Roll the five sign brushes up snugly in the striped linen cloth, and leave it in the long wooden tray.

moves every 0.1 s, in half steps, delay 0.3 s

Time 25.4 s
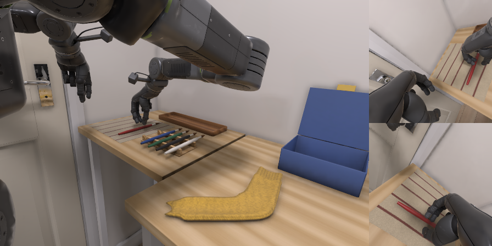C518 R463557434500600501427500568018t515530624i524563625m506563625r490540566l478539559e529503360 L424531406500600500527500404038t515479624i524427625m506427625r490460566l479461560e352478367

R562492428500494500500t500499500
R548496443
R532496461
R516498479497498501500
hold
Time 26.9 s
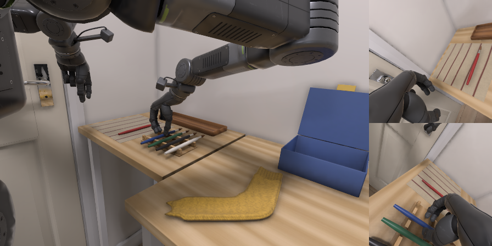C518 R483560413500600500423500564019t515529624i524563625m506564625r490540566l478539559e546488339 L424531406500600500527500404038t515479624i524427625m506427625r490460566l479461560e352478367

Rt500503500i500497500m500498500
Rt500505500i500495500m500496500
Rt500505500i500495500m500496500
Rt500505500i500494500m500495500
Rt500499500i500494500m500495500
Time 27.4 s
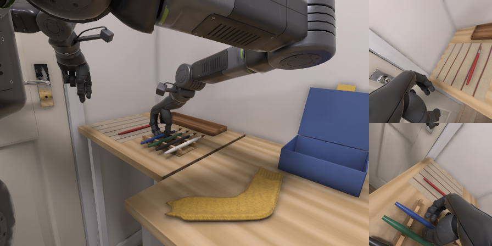C518 R483563413500600500423500564017t515531624i524562626m506563625r490540566l478539559e545490340 L424531406500600500527500404038t515479624i524427625m506427625r490460566l479461560e352478367

Rt500499500i500498500m500495500
Rt500502499i500498499m501500500
Rt500508498i499497499m500500499r500500499l501500499
Rr500500497l501500498
Rl501500497
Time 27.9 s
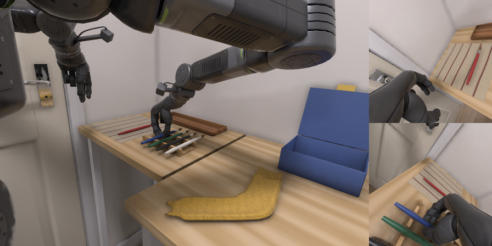C518 R483562413500600500423500564010t515532625i524556626m506556625r490540566l478539559e545490340 L424531406500600500527500404038t515479624i524427625m506427625r490460566l479461560e352478367

Rm500498500r500500497
Rl500500498
Rr500501498
hold
R497492501
R496484502
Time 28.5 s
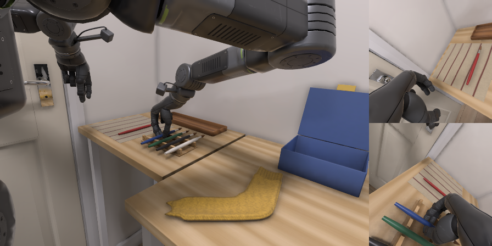C518 R483562413500600500423500564008t515534624i524557626m507557625r490540562l479539556e545490340 L424531406500600500527500404038t515479624i524427625m506427625r490460566l479461560e352478367

R486476510498500496500
R473472523492502490500
R454474542486504484500e461538565
R440486561479504477500e435550596
R427496575475504472500
R421502580474506470500
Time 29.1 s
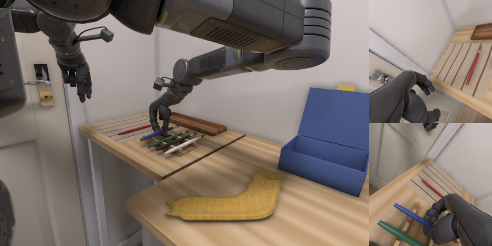C518 R481559415502600498423503564008t515534624i524556626m507557626r491541561l479539555e544491342 L424531406500600500527500404038t515479624i524427625m506427625r490460566l479461560e352478367

R422502579475506468500
R424502575475506468500
R434500563478504472500
R451502545484502480500
R471500527491502487500
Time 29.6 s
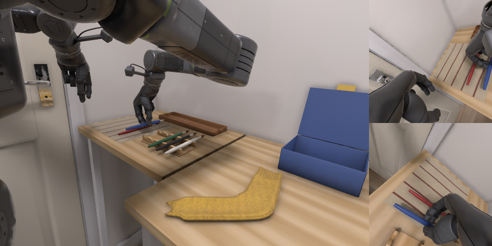C518 R465558432523595477430532564008t515534624i524556626m507558626r491541561l479539555e521502369 L424531406500600500527500404038t515479624i524427625m506427625r490460566l479461560e352478367

hold
R497498501t502505499m499497498l500501499
hold
hold
hold
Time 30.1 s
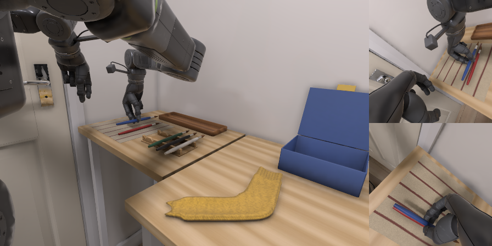C518 R455558442536586465438550560008t515534624i524556626m507558626r491541561l479539555e499501383 L424531406500600500527500404038t515479624i524427625m506427625r490460566l479461560e353478367

Rt500506499m500499500
R498502499
R498512499
R498522499
R496526500
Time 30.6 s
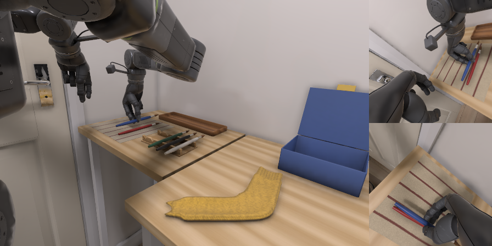C518 R455559442536587465438550560008t515533625i524556626m506557625r491541561l479540555e499501383 L424531406500600500527500404038t515479624i524427625m506427625r490460566l479461560e352478367

R496520500t501503499i500498499m500499499
R497510498t500499500i500499500m500499500
Ri500501500m500501500
Rt500499500i500502500m500502500
Rt500498500i500503500m500503500
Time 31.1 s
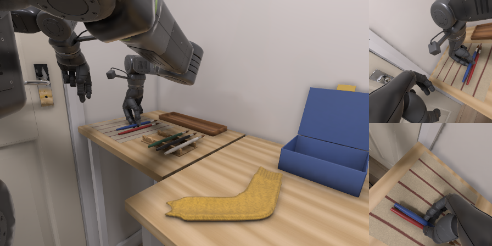C518 R455564442536586465438550560009t515534625i524557626m506558625r491541561l479540555e497503383 L424531406500600500527500404038t515479624i524427625m506427625r490460566l479461560e353478367

Rt500497500i500503500m500503500
Ri500506500m500504500r500500502l500500502
Rr500499503
Rt500500499i500505499
Rr500500502l500500502
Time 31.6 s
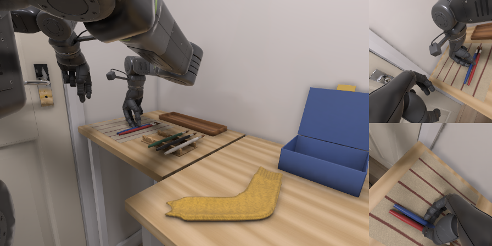C518 R455564442536587465438550560014t515531625i524559626m506560626r491541561l479540555e497504382 L424531406500600500527500404038t515479624i524427625m506427625r490460566l479461560e353478367

Ri500504500r500500502
hold
R498492499l500499501
R498484499l501499502
R504474493502500501500i500501501
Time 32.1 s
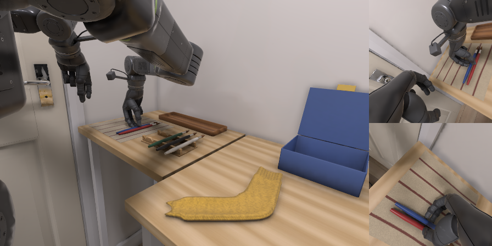C518 R455564442536587465438550560018t515530624i523563625m506563625r491541565l478540558e497504382 L424531406500600500527500404038t515479624i524427625m506427625r490460566l479461560e353478367

R514462481504498505500i500498500
R532460464510498511500e577488468
R551464445515496517500e611488444
R568472429519496522500
R577482419520496524500
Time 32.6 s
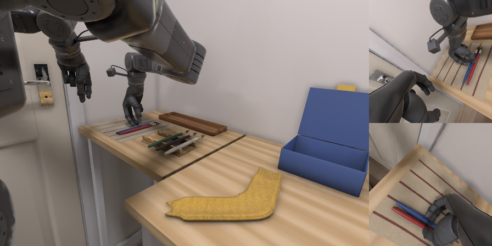C518 R456560441535587466437549560020t515530624i523565626m506563625r491540566l479539560e501502382 L424531406500600500527500404038t515479624i524427625m506427625r490460566l479461560e353478367

R583488413522496526500
R583494413523496527500
R579494415522496526500
R577496419520496524500
R563498433518496521500
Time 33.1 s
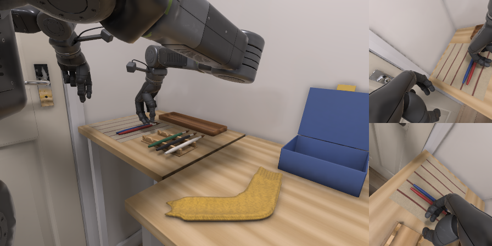C518 R471555426520596482428527564019t515530624i524564625m506563625r491540566l479539560e530499361 L425531406500600500527500404038t515479624i524427625m506427625r490460566l479461560e352478367

R547498452514498516500
R527498472508498510500
R512498489
hold
hold
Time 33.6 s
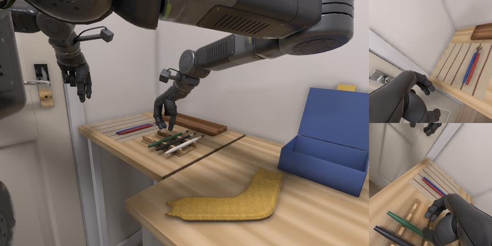C518 R488554409502600499423502564019t515530624i523564625m506563625r491540566l479539560e548483335 L424531406500600500527500404038t515479624i524427625m506427625r490460566l479461560e352478367

hold
hold
hold
R498514496
R498530496
R499540497
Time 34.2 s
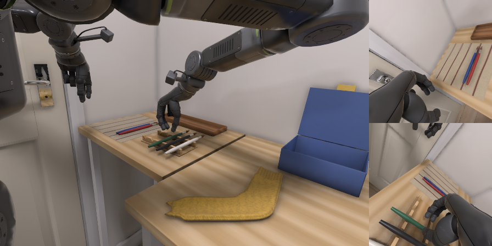C518 R489554408500600500423500564019t515530624i523564625m506563625r491540566l479539560e549480333 L424531406500600500527500404038t515479624i524427625m506427625r490460566l479461560e352478367

R498536499
R498522499500500500500
hold
hold
Rt500502500i500498500m500497500
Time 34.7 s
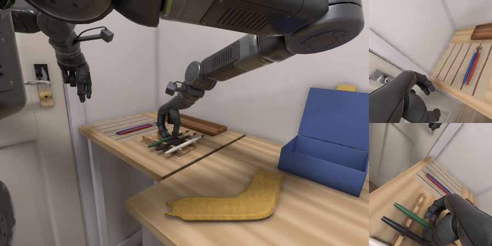C518 R489562408500600500423500564019t515530624i523564625m506563625r491540566l479539560e548483334 L424531406500600500527500404038t515479624i524427625m506427625r490460566l479461560e352478367

Rt500504500i500495500m500495500
Rm500495500
Rt500504500i500495500m500495500
Rt500499500i500495500m500495500
Ri500495500m500497500
Rt500501500i500499500m500499499
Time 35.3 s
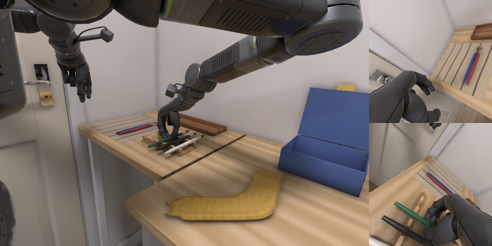C518 R489562408500600500423500564011t515533624i524559625m506558625r491540566l479539560e548483335 L424531406500600500527500404038t515479624i524427625m506427625r490460566l479461560e352478367

Rt501507498i500500499m500498498r499500499l500500499
Rt501507499r499500497l500500497
Ri500499499m500498499
Rr500500497
Rr500501498l500501498
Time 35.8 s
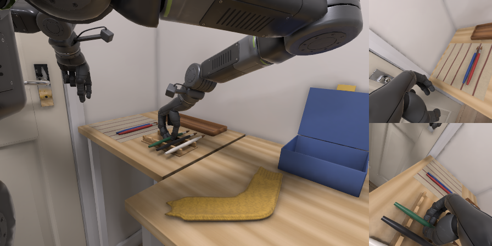C518 R489562408500600500423500564009t515533624i524557625m506556625r490540565l479539559e548483335 L424531406500600500527500404038t515479624i524427625m506427625r490460566l479461560e352478367

hold
hold
hold
R498500499
hold
hold
R497500498
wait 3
R496492500
R492482505
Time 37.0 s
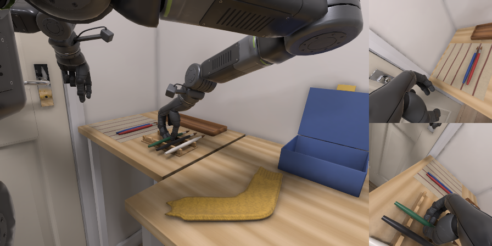C518 R489562408500600500423500564008t515534625i524557625m506556625r490541561l478540556e548483335 L424531406500600500527500404038t515479624i524427625m506427625r490460566l479461560e352478367

R480474516498500496500
R467472529493502493500
R447478550486502484500
R432488566482504479500e445568595
R419496579480504476500
R416498584478506474500
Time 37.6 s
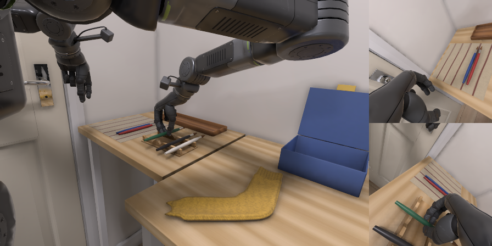C518 R485558411503600497423505564008t515534625i524557625m506557625r490541561l478540556e547486337 L424531406500600500527500404038t515479624i524427625m506427625r490460566l479461560e352478367

R412500584477506473500
R414502580478506474500
R416502577480504476500
R426502569482502477500
R443500554486502482500
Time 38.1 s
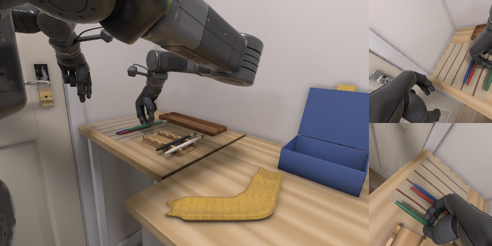C518 R467558430522595478430531564008t515534625i524557625m506557625r490541561l478540556e527501364 L424531406500600500527500404038t515479624i524427625m506427625r490460566l479461560e352478367

R462500535491502487500
R482500517
R492500505499500497500
R498498499501500498500
hold
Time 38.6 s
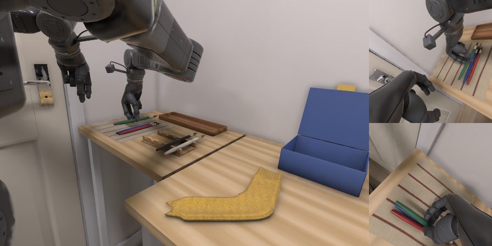C518 R453559444535587465437550560008t515534625i524557625m506557625r490541561l478540556e497501383 L424531406500600500527500404038t515479624i524427625m506427625r490460566l479461560e352478367

hold
R497508501
R496518502
R496526502
R494524501t500504499m500499500r500500499
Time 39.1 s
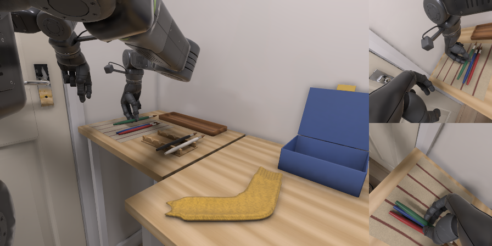C518 R453559444536586465438550560008t515534625i524557625m506557625r490541561l478540556e495501384 L424531406500600500527500404038t515479624i524427625m506427625r490460566l479461560e353478367

R497516501t500501500i500499500r500500499
Rt500499500i500501500m500501500r500500501
R499498497t500498500i500502500r500500501
Rt500498500i500502500m500502500
Rt500497500i500503500m500503500
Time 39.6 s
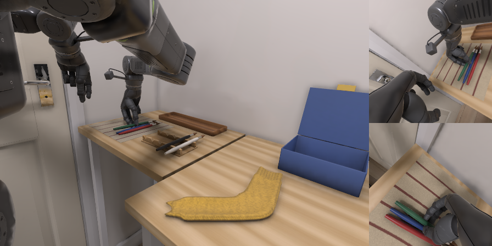C518 R452564445536586465438550560009t515533625i524557625m506557626r490541561l478540555e493503384 L424531406500600500527500404038t515479624i524427625m506427625r490460566l479461560e353478367

Rt500498500i500504500m500505500r500500501l500500501
Rr500500502l500500502
Rm500503500
Ri500502501r500500502l500500502
Rm500502500r500500502
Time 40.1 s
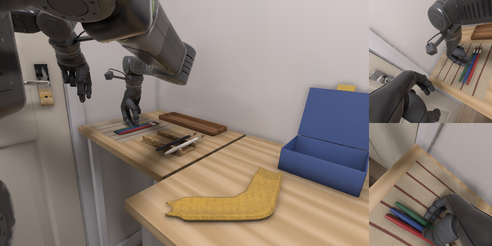C518 R452564445536587465438550560016t515530625i524561625m506561625r490541562l478540556e493503384 L424531406500600500527500404038t515479624i524427625m506427625r490460566l479461560e353478367

R498490499i500502501r500500502
R500480496m500502500l501499501
R510468488503498502500m500501500
R523460474506498506500m500499500
R544462452510498511500i500500499m500499500e597494459
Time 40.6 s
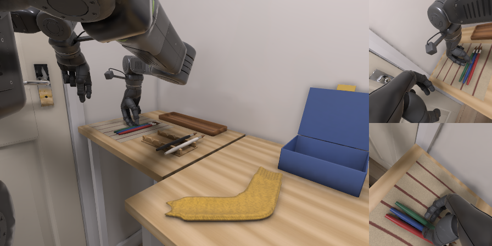C518 R452563445536586465438550560019t515530625i524563626m506564625r490541565l478540558e493503384 L424531406500600500527500404038t515479624i524427625m506427625r490460566l479461560e353478367

R562468435514498516500e621492439
R577476423516498520500
R580484418517496522500
R583492413518496523500
R583494413519496522500
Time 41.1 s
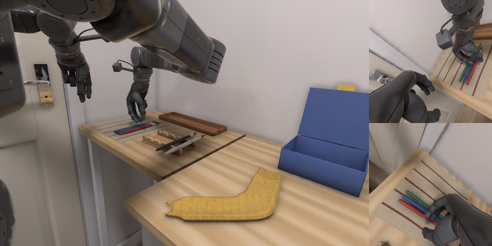C518 R462556436530592473433540563019t515530625i524563625m506563625r490541566l479539559e510502377 L424531406500600500527500404038t515479624i524427625m506427625r490460566l479461560e353478367

R583496413518496521500
R583496413518496521500
R580496418518496521500
R573498425516496520500
R557498444512498515500
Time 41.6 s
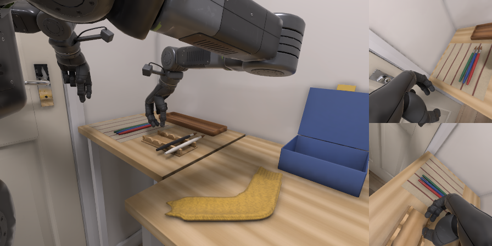C518 R481555416513599489426517565019t515530625i524564625m506563625r490541566l479539559e539495350 L424531406500600500527500404038t515479624i524427625m506427625r490460566l479461560e352478367

R539498461508500510500
R519498481
hold
hold
hold
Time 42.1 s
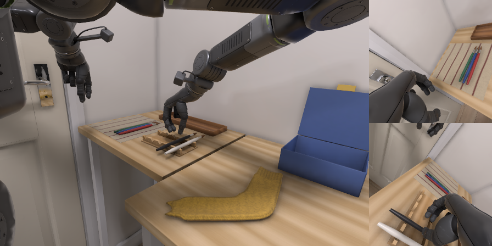C518 R495554403500600500423500564019t515530625i524564625m506563625r490541566l479539559e550475329 L424531406500600500527500404038t515479624i524427625m506427625r490460566l479461560e352478367

hold
R497512498
R497528498
R498540496
R499538497
R498524499
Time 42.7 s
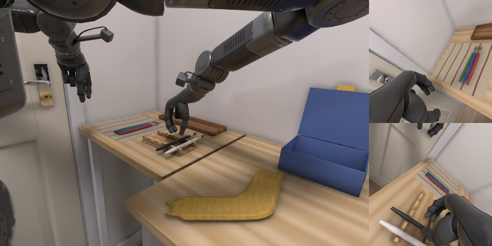C518 R496555402500600500423500564019t515530625i524564625m506563625r490541566l479539559e550474328 L424531406500600500527500404038t515479624i524427625m506427625r490460566l479461560e352478367

hold
hold
Rt500504500i500498500m500498500
Rt500506500i500496500m500495500
Rt500506500
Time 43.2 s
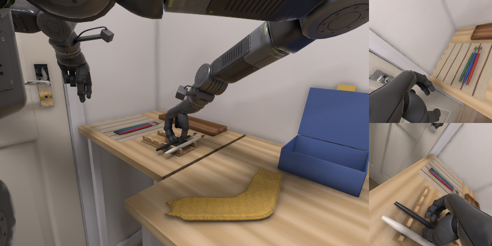C518 R496563402500600500423500564019t515530625i524564625m506563625r490541566l479539559e550477330 L424531406500600500527500404038t515479624i524427625m506427625r490460566l479461560e352478367

Rt500501499i500496500m500495500
Ri500496500m500495500
Ri500496501m500500499
Ri500495500m500501499
Rt500499500
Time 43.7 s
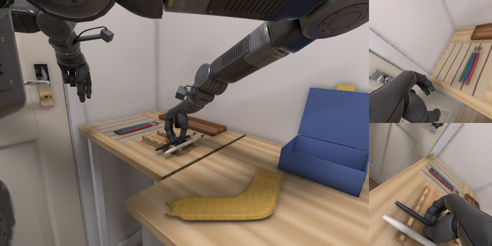C518 R496563402500600500423500564010t515534625i524560625m506559625r490541566l479539559e550477330 L424531406500600500527500404038t515479624i524427625m506427625r490460566l479461560e352478367

Rt500504499i499498498m500496499
Ri499499499m500496500r500500498l500500498
Rt501505499r500500497
Rl500500497
Rr500500497
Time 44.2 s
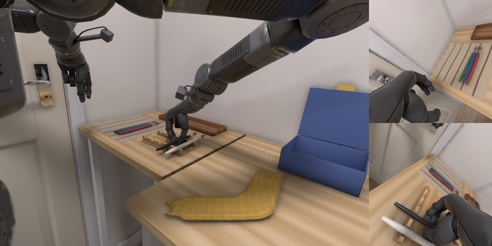C518 R496563402500600500423500564010t515532624i524556626m506558625r490541566l479539559e550477330 L424531406500600500527500404038t515479624i524427625m506427625r490460566l479461560e352478367

Rm500498499r500501498l500501498
hold
hold
R497490501
R493480503
R482472514497500498500
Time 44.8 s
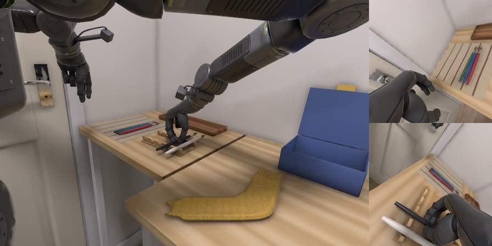C518 R496563402500600500423500564009t515533624i524557625m506556625r490541561l478540555e550477330 L424531406500600500527500404038t515479624i524427625m506427625r490460566l479461560e352478367

R466472528493500493500
R445480550489502488500
R430488567486504484500
R418494581484504480500e442590607
R416498584482504479500
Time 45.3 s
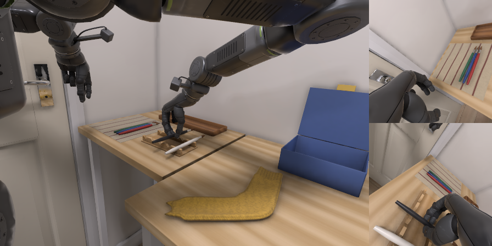C518 R492558406503600497423504564009t515533624i524557625m506556625r490541561l478541555e549479332 L424531406500600500527500404038t515479624i524427625m506427625r490460566l479461560e352478367

R411500586482504477500
R411502581483504478500
R412502579483502478500
R414500580482502479500
R417502575482504479500
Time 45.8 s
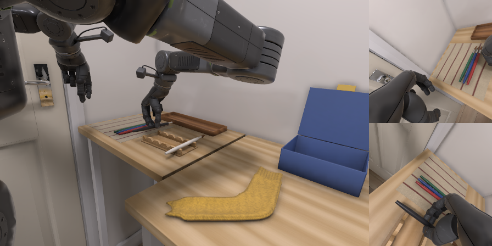C518 R473558425519597482428526564009t515533624i524557625m506556625r490541561l478541555e534499357 L424531406500600500527500404038t515479624i524427625m506427625r490460566l479461560e352478367

R426502569486504482500
R441502553491502485500t499503499m500497498r500500499
R460498537495500490500
R480498516497500493500
hold
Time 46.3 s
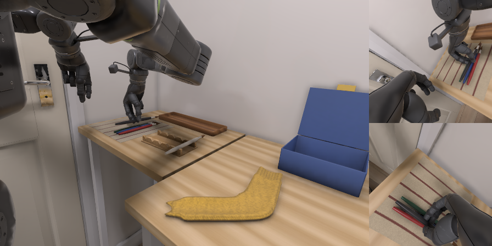C518 R454559443533589467436547561009t515533624i524557625m506556625r490541561l478541555e502503381 L424531406500600500527500404038t515479624i524427625m506427625r490460566l479461560e352478367

hold
hold
hold
R497510501
R497520501
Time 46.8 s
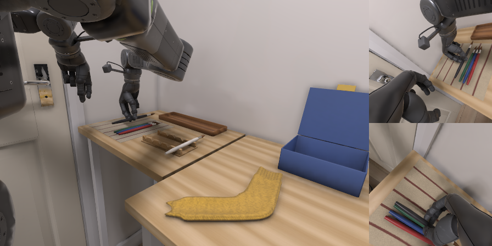C518 R451559447536586465438550560009t515532624i524557625m507556624r490541560l478541555e491501385 L424531406500600500527500404038t515479624i524427625m506427625r490460566l479461560e353478367

R496526500
R496524500i500499500m500499500
R496514500t500501500i500499500
Rt500499500i500501500m500501500
Rt500498500i500502500
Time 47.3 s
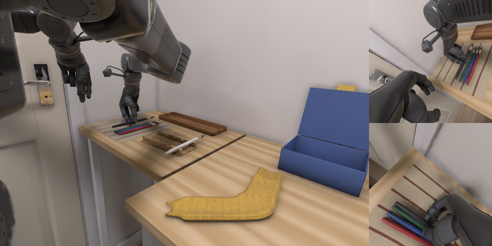C518 R450563447536586465438550560009t515532624i524557625m507556624r490541560l478541555e490503385 L424531406500600500527500404038t515479624i524427625m506427625r490460566l479461560e353478367

Rt500498500i500503500m500502500
Rt500497500i500503500m500503500
Rt500499500i500505500m500505500r500500502l500500501
Rm500505500r500499503l500499503
Rt500501500r500498503l501498503
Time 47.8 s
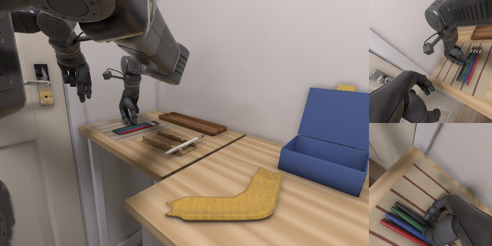C518 R450564447536586465438550560013t515530624i524559626m507558625r490541560l478541555e489503385 L424531406500600500527500404038t515479624i524427625m506427625r490460566l479461560e353478367

R499490497r500499503l501499503
R500480496i500503500
R510468488502500504500i500502500e531486496
R523460474506498506500i499500500r500500501l500500501
R545462455508498510500i500499500
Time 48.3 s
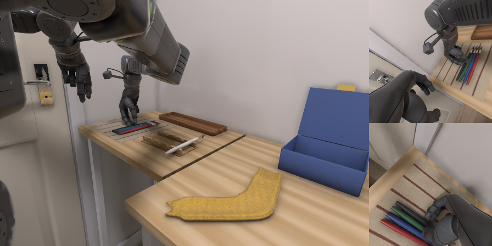C518 R450563447536586465438550560018t515530624i524563625m507563625r490540564l479539558e489503385 L424531406500600500527500404038t515479624i524427625m506427625r490460566l479461560e353478367

R561470437510498514500
R577478423514498516500
R584482416515498517500
R583490413514496518500
R585494414514496518500
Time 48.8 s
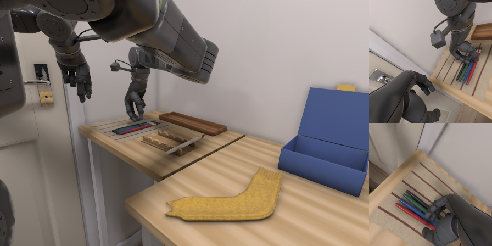C518 R459556439530591472433541562018t515530624i524563625m507563625r490540566l479539560e506502379 L424531406500600500527500404038t515479624i524427625m506427625r490460566l479461560e353478367

R585496414514496518500
R584496416514498518500
R587498415514498518500
R584498416514498518500
R580498418515496517500
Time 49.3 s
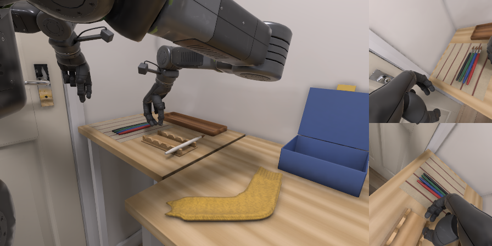C518 R480555419517597485427522564018t515530624i524563625m507563625r490540566l479539560e536497354 L424531406500600500527500404038t515479624i524427625m506427625r490460566l479461560e352478367

R573498425514496516500i500501500
R557496446511498512500e513426435
R540498463506500509500
R519498481
hold
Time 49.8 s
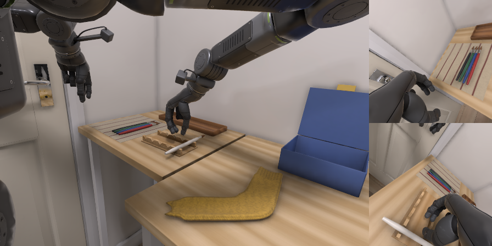C518 R499555400503600498423504564019t515530624i524564625m507563625r490540566l479539560e550474328 L424531406500600500527500404038t515479624i524427625m506427625r490460566l479461560e352478367

R500498500500500500500
R497498501
hold
hold
R497514498
R497530498
